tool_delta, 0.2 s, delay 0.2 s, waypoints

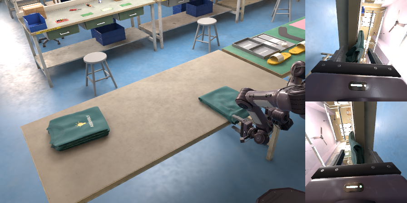R 605 1144 1441, -54 7 84, 3 100 -6, 75. L 426 1144 1326, -54 7 84, -4 -100 6, 75. Base. Camera 1147, -4 58 81, 100 8 0

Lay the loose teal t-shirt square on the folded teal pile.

R500498515498500500500 L500502515501500500500 B500500500
